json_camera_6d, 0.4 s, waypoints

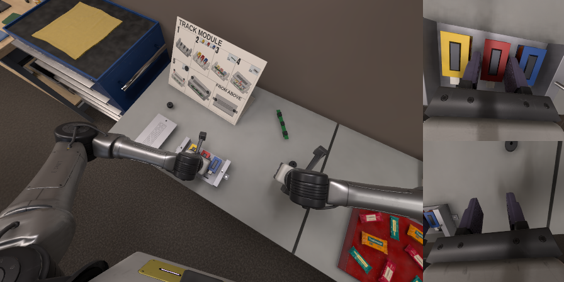R 251 111 546, 18 3 98, 87 45 -18, 41. L -40 75 688, 22 -1 98, 86 47 -19, 41. Base. Head 14 69. Camera 712, 0 -36 -93
{"right": {"position": [0.251, 0.111, 0.546], "rotation": [0.451, -0.891, -0.056, 0.874, 0.454, -0.175], "gripper": 0.041}, "left": {"position": [-0.040, 0.075, 0.688], "rotation": [0.458, -0.882, -0.114, 0.862, 0.472, -0.187], "gripper": 0.041}, "base": [0.000, 0.000, 0.000], "head": [0.251, 1.200]}

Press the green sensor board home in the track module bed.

{"right": {"position": [0.264, 0.039, 0.587], "rotation": [0.601, -0.791, -0.118, 0.758, 0.610, -0.231], "gripper": 0.041}, "left": {"position": [-0.062, 0.041, 0.615], "rotation": [0.453, -0.885, -0.106, 0.866, 0.465, -0.184], "gripper": 0.041}, "base": [0.000, 0.000, 0.000], "head": [0.251, 1.199]}
